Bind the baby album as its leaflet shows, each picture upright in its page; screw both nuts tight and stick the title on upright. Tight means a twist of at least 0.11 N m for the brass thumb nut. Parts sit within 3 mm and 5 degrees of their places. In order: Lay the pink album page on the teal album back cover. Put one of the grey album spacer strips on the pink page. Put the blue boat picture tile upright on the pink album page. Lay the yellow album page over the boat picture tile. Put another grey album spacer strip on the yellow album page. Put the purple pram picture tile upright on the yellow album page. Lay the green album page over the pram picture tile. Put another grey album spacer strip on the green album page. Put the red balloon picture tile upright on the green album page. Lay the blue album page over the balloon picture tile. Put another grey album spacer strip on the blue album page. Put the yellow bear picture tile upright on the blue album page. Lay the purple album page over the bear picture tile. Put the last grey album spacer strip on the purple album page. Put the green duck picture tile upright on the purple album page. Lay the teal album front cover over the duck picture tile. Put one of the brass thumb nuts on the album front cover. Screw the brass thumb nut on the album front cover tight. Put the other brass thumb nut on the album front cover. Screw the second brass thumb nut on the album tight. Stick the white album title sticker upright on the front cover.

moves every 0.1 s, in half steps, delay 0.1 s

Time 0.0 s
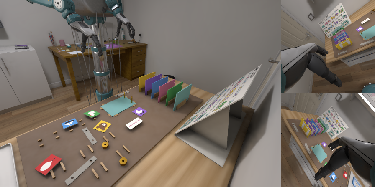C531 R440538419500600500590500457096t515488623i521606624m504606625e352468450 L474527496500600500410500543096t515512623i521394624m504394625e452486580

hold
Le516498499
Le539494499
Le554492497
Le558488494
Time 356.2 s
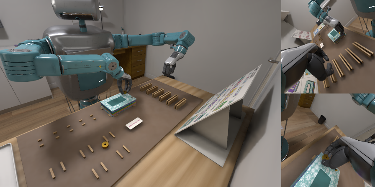C531 R482590411500600500561500579016t515530624i524561625m506561625e411533349 L544570423500600500570500572002t518465606i518441608m506456574e535531502

R502500499498540501500
R502500499500548500500t502517495i499493498m500492497
R500500500500552500500t501515495i499494498m500493497
R502502499500554500500t501518495i499493498m500492497
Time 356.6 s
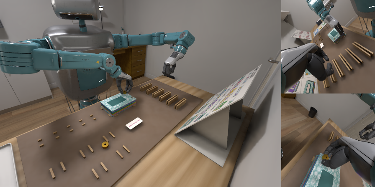C531 R482590411500600500580500560016t515530624i524561625m506561625e410527350 L544570424500600500570500572002t518465606i518441608m506456574e535531502

R502502499500556500500t501515496i499494498m500492497
R500500500500558500500t502518495i498493498m499491497
R500500500500560500500t502520494i498492498m499490496e522496512
R500500500500560500500t502521492i498491497m499489495
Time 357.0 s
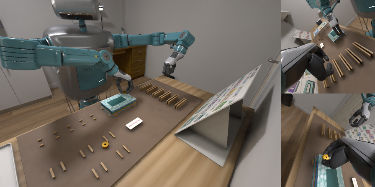C531 R482590411500600500597500523016t515530624i524561625m507562625e412525351 L544570424500600500570500572002t518465606i518441608m506456574e535531502

R502502499500560500500t502521493
R502502499500560500500t501517494i499492497m500491496
R500500500500558500500t501515496i499494498m500492497
R500500500500558500500t501516495e542496533
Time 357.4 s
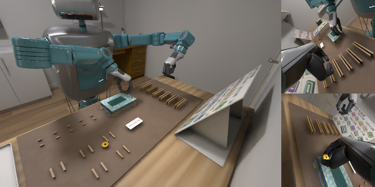C531 R482590411500600500598500479016t515530624i524560625m506562625e419526356 L544570424500600500570500572002t518465606i518441608m506456574e535531502

R499500498500558500500t502515496m499492497
R499502498500560500500t504515495
R500502500500560500500t505518494i499494498m499490495
R500500500498552501500t506520494i498493498m499488495e535502537
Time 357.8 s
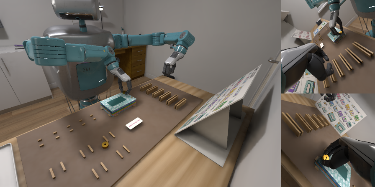C531 R482590411500600501580500440016t512530624i524560625m507563625e428526363 L544570424500600500570500572002t518465606i518441608m506456574e535531502

R500500500498530501500t507521494
Ri498493498
Rt509520493
Rt510520493i498492497
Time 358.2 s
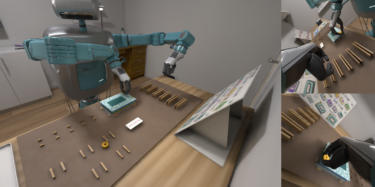C531 R482590411500600500563500422014t510531624i524560625m506563625e432526368 L544570424500600500570500572002t518465606i518441608m506456574e535531502

R499500498500498500500t506513496i498495498m500492496
R499498498500494500500t501503499i499499499m500498499
R500498496500486500500t499499500i500501500m500501500
R500498496500472500500t500499500i500502500m500501500
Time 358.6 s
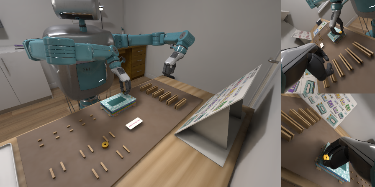C531 R482590411500600500566500424016t511530624i524560625m506563625e432526368 L544570424500600500570500572002t518465606i518441608m506456574e535531502

R499498498500458500500t500499500i500502500m500502500
R500498500500444500500t500499500i500502500m500503500
R500500500500434500500t500495500i500508500m500507500e452492457
R499500498500428500500t502493500i500508501
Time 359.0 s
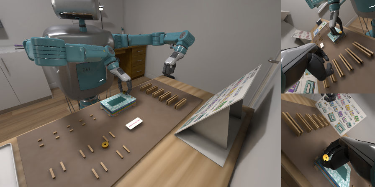C531 R482590411500600500587500450022t511527624i524563625m506566625e426526362 L544570423500600500570500572002t518465606i518441608m506456574e535531502

R500498500502436499500t504494500
R500498500502464499500t503498500
Rt502500500
R501500502500498500500t501501500
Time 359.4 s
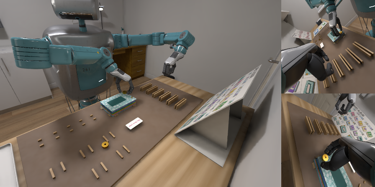C531 R482590411500600500599500484034t514522624i524570626m506571625e418526355 L544570423500600500570500572002t518465606i518441608m506456574e535531502

hold
R500500500
Rt500504500i500495500m500496500
Rt500505500i500494500m500495500
Ri500493500m500495500
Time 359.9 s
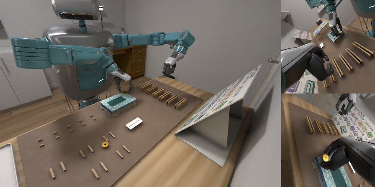C531 R482590411500600500599500484032t515523624i524570626m506571625e418526355 L544570423500600500570500572002t518465606i518441608m506456574e535531502

Rt500504500i499493500m500495500
Rt500504500i499493500m500495500
Ri500493499m500495500
Rt500499500i500499499m500495500
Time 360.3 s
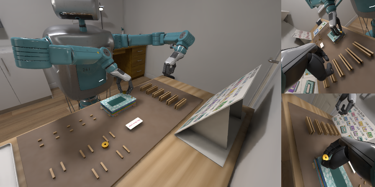C531 R482590411500600500599500484020t515528624i524562626m506564625e418526355 L544570423500600500570500572002t518465606i518441608m506456574e535531502

Rm500495500
R500500500501502502500m500497500
R498502501501512502500t501509498i499493498m500498498
R498502501500520500500t502516496i498490497m500494496
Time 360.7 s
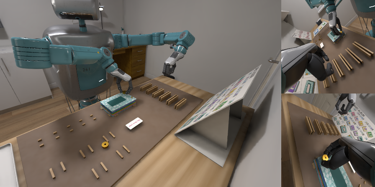C531 R482590411500600500598500482019t515526624i524562625m506560626e418526355 L544570423500600500570500572002t518465606i518441608m506456574e535531502

R498502501500516500500t502518495i498489497m500493496
R500500500500516500500t502517495m500492496
R500500500500534500500t503515496m499493497e525492522
R500500500500552500500
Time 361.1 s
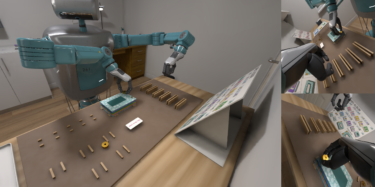C531 R482590411500600501595500468016t513529624i524560625m507560625e420526356 L544570423500600500570500572002t518465606i518441608m506456574e535531502

R500500500498560501500t505517495m499492497
R499500498498560501500t508520494i498490497m500490496
R499500498498560501500t510522493i498490496m500488495
R497500499500562500500i498490496
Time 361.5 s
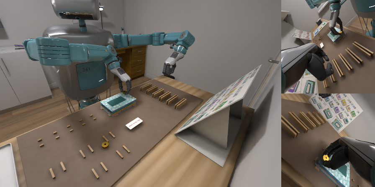C531 R482590411500600500573500431016t510529624i524558625m507561626e428526364 L544570424500600500570500572002t518465606i518441608m506456574e535531502

R497500499500562500500e535526537
R497502499498554501500m498486494e530534529
R497502499498530501500
hold
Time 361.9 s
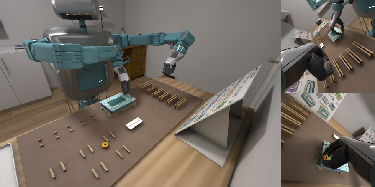C531 R482590411500600500540500408014t511530623i525557625m506562626e436531371 L544570424500600500570500572002t518465606i518441608m506456574e535531502

R497500499500502500500t511521493
hold
hold
R498500497500490500500t507514496i498494498m500491496
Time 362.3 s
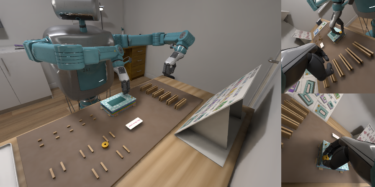C531 R482590411500600500538500408014t511530623i525557625m505561626e437532372 L544570424500600500570500572002t518465606i518441608m506456574e535531502

R498500497500480500500t501503499i499499499m500498499
R499500498500480500500t499499500i500501500m500501500
R499496498501488502500t499499500i500501500m500502500e491482494
R499484498501498502500t500498500i500502500m500502500
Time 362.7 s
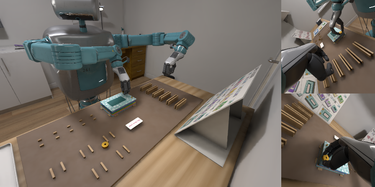C531 R482590411500600500548500412016t511529624i525558625m505562626e435531370 L544570424500600500570500572002t518465606i518441608m506456574e535531502

R497470499500504500500t500498500i500502500m500502500
R500464500t501494500i500509500m500507500
R502466499t502493500i499512500m500508499e496468500
R500480500t503495500m501507499e497472502
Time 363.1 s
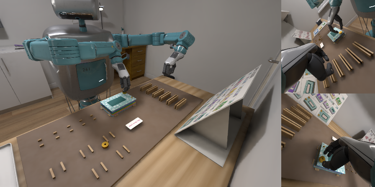C531 R482584411500600500547500412025t511525624i525564625m505567626e434527370 L544570423500600500570500572002t518465606i518441608m506456574e535531502

Rt503498501e498488501
hold
hold
R501514502500496500500t501501500i500499500m500499500
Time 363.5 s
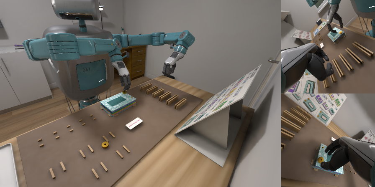C531 R482582411500600500547500412035t514522624i524572625m506572625e434524371 L544570423500600500570500572002t518465606i518441608m506456574e535531502

R500530500500494500500
R500538500500494500500
R500534500500492500500
R498520501500478500500
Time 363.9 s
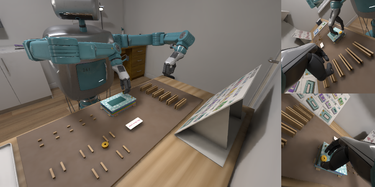C531 R482588411500600500551500414034t515522624i524571625m506571625e434526370 L544570423500600500570500572002t518465606i518441608m506456574e535531502

R500506500500460500500
R499500498500436500500e459486457
R499500498500416500500
R500500500503404501500e431494439
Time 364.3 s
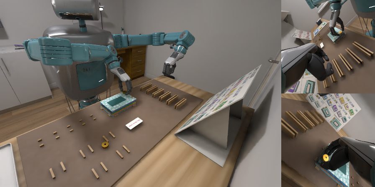C531 R482590411500600499579500438034t515522624i524571625m506571625e430526365 L544570424500600500570500572002t518465606i518441608m506456574e535531502

R500498500503408501500
R500498500502442499500
hold
R500500500
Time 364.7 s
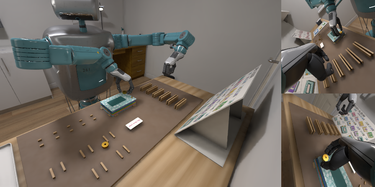C531 R481590411500600500599500486034t515522624i524571625m506571625e418526355 L544570423500600500570500572002t518465606i518441608m506456574e535531502

R500500500500500500500
Rt500503500i500499500m500498500
R500500500t500505500i500496500m500496500
hold
Rt500504500m500496500
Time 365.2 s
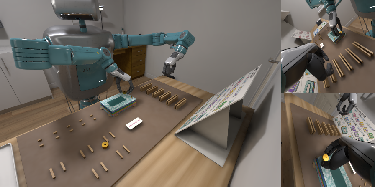C531 R481590411500600500599500486030t515524624i524570625m506570625e417526354 L544570424500600500570500572002t518465606i518441608m506456574e535531502

Rt500504500i500497500m500496500
Rt500504500i500497500m500496500
Rt500504500i500497500m500496500
Rt500499500i500497501m500496501
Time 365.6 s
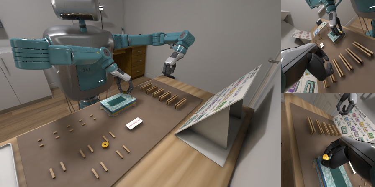C531 R481590411500600500599500486020t515529625i524565625m506564625e417526354 L544570423500600500570500572002t518465606i518441608m506456574e535531502

Ri500497501m500500501
Ri500496500m500501500
R500500500500502500500i500494500
R500502500500510500500t500504499i499497499m500496499
R500502500500520500500t501511497i499494498m500493498
R500502500500518500500t501512497
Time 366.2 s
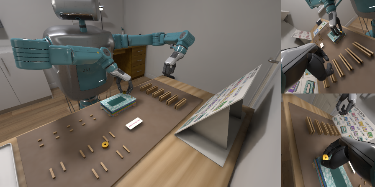C531 R482590411500600500599500483020t515528624i525561626m506564625e418526355 L544570423500600500570500572002t518465606i518441608m506456574e535531502

R499502498500514500500i499494498
R499500498500524500500t502513497i498494498m500494498e517492515
R500500500500538500500t503515496i498493498m499492497
R500500500498546501500t504517495i498491497m499491496
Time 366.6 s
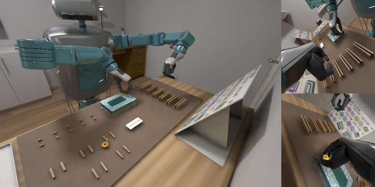C531 R482590411500600500596500472016t514530624i525561625m507562625e421526357 L544570424500600500570500572002t518465606i518441608m506456574e535531502

R499500498500548500500t505519494i498490497m499490496
R499500498500548500500t507521493i497489496m500489495
R500500500500548500500t508521493i497489496
R500500500498548501500e534500535
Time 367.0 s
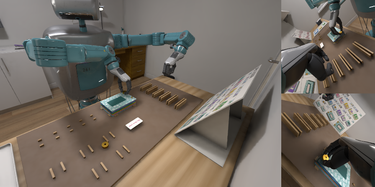C531 R482590411500600501579500438015t510531624i524560625m506562625e428527363 L544570423500600500570500572002t518465606i518441608m506456574e535531502

R498500501498546501500t512521493
R498500501498530501500
hold
R500500500500502500500t515521493m498488495
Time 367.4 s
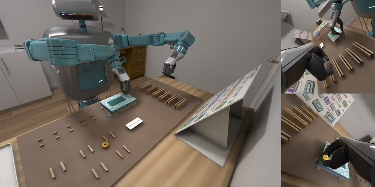C531 R482590411500600500557500418015t508531623i524560625m507562625e433527369 L544570424500600500570500572002t518465606i518441608m506456574e535531502

hold
hold
hold
R499500498
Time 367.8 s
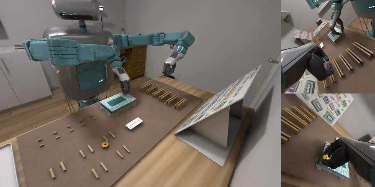C531 R482590411500600500557500418015t515531624i524560625m505561625e433527369 L544570424500600500570500572002t518465606i518441608m506456574e535531502

R499500498500498500500t505514496i498493498m500493497
R499500498500488500500t501503499i500498499m500498499
R499500498500480500500t500499500i500501500m500501500
R499500498500484500500t500499500i500501500m500502500
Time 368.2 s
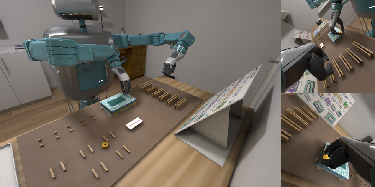C531 R482590411500600500562500421016t516530624i525560625m505562625e433527368 L544570424500600500570500572002t518465606i518441608m506456574e535531502

R500494500500492500500t500498500i500502500m500502500
R500480500500500500500t499498500i500502500m500503500
R500468500500504500500t499494500i500509500m500507500
R500464500t499493500i499510500m501508500
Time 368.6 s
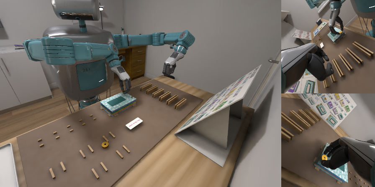C531 R481587411500600500565500424021t516527624i525563625m505565625e431526367 L544570423500600500570500572002t518465606i518441608m506456574e535531502

R500468500t500495500
R500482500
hold
hold
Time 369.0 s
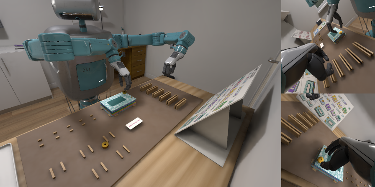C531 R481582411500600500564500424035t515522624i524572625m506572625e431523367 L544570423500600500570500572002t518465606i518441608m506456574e535531502

hold
R496500474500494500500e477492479
R494500445500488500500
R489500415500486500500
R487504400500486500500
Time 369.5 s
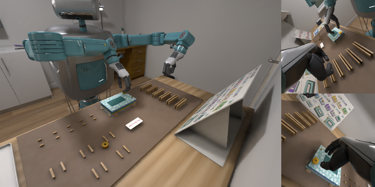C531 R481582405500600500568500426035t515522624i524572625m506572625e426522362 L544570424500600500570500572002t518465606i518441608m506456574e535531502

R487504393502484499500
R486502391500484500500e405508446
R485502389500486500500e407506457
R486504391500488500500e412510465
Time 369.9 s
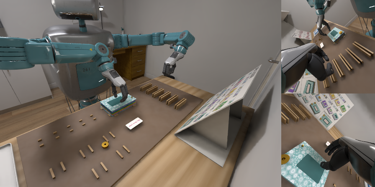C531 R478583380500600500577500436035t515522624i524572625m506572625e407524349 L544570423500600500570500572002t518465606i518441608m506456574e535531502

R486506391500488500500e420512474
R486506391500486500500e427512482
R486508391500486500500
R486510391500486500500
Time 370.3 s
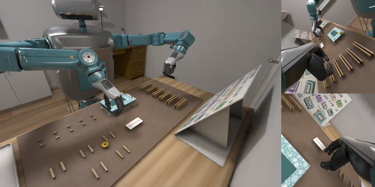C531 R476584359499600500582501442035t515522624i524572625m506572625e389526342 L544570423500600500570500572002t518465606i518441608m506456574e535531502

R487514393499486498500
R487518397499486498500
R490522419500486500500
R493524443500488500500
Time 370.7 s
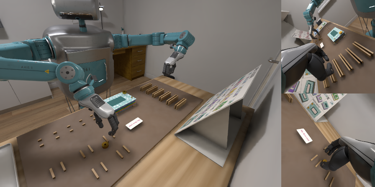C531 R473587334500600500588501452035t515522624i524572625m506572625e379531341 L544570423500600500570500572002t518465606i518441608m506456574e535531502

R496516472
R499506491497498499500
hold
R498500501500500500500
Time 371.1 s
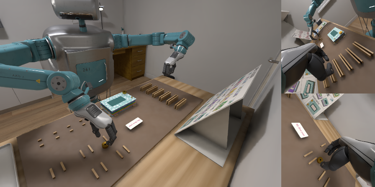C531 R472590328500600500590500456035t515522624i524572625m506572625e378533340 L544570423500600500570500572002t518465606i518441608m506456574e535531502

hold
R500498500
R501502502
R501522502e504502500
R501544502500498500500e504510500
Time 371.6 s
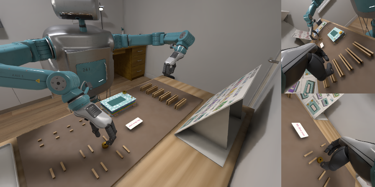C531 R472590328500600500590500456035t515522624i524572625m506572625e378533340 L544570424500600500570500572002t518465606i518441608m506456574e535531502

R503544501
R500534500
R500518500
hold
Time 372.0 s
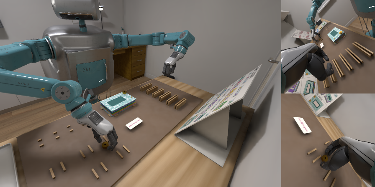C531 R472598329500600500590500457035t515522624i524572625m506572625e379536340 L544570423500600500570500572002t518465606i518441608m506456574e535531502

hold
hold
Rt500505500i500495500m500495500
hold
Rt500505500i500495500m500495500
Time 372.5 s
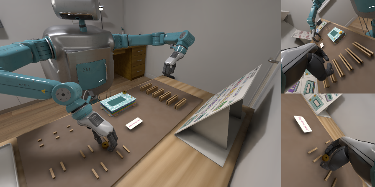C531 R472599329500600500590500457032t515523624i524570625m506570625e379536340 L544570423500600500570500572002t518465606i518441608m506456574e535531502

Rt500504500i500495500m500495500
Rt500503500i500495500m500495500
Rt500503500i500495500m500495500
Rt500504500i500495500m500495500
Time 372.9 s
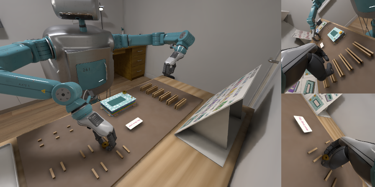C531 R472599329500600500590500457021t515528624i524564625m506564625e379536340 L544570423500600500570500572002t518465606i518441608m506456574e535531502

Rt500499500i500495500m500500499
R500488500t500502499i500499499m500498499
R500470500t500508498i499497499m500496498
R504458510500496500500t501513497i499497498m500494498
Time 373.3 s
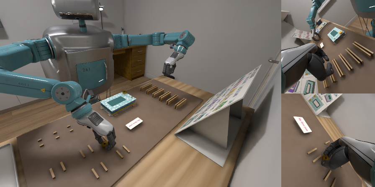C531 R472597329500600500590500457019t515527624i524561625m506562625e379536340 L544570423500600500570500572002t518465606i518441608m506456574e535531502

R508460528500486500500
R516468551500478500500i499495498
R523474575500472500500
R529478591500470500500e525484503
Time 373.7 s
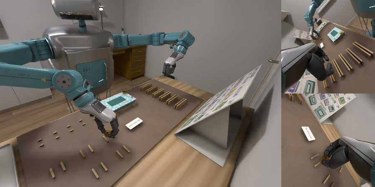C531 R475589337500600500595500468017t516530624i524562625m506562625e379533340 L544570423500600500570500572002t518465606i518441608m506456574e535531502

R528484598500472500500i499495499e534480505
R528488598501474502500
R531488599503474501500
R531490599502472499500m500494498
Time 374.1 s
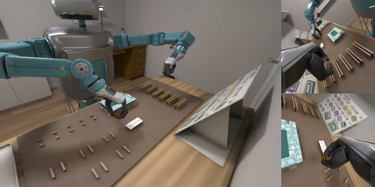C531 R481586357500600500599500488017t516530624i524562625m506562625e386530341 L544570424500600500570500572002t518465606i518441608m506456574e535531502

R528492598500474500500
R528494598500474500500
R528496598500472500500e558492518
R530498597502472499500e560494521
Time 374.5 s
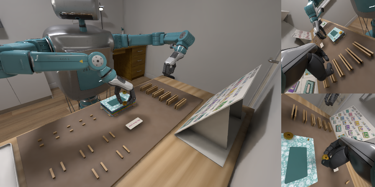C531 R487584379500600500600500508017t516530624i524562625m506562625e396529344 L544570423500600500570500572002t518465606i518441608m506456574e535531502

R529502595502470499500e560498524
R524508579502472499500
R515512554500478500500
R508512528500486500500
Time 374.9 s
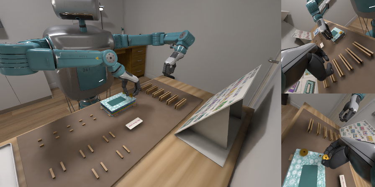C531 R492585397500600500596500529017t516530624i524562625m506562625e409528349 L544570424500600500570500572002t518465606i518441608m506456574e535531502

R505506511
hold
hold
hold
R497504499500500496500
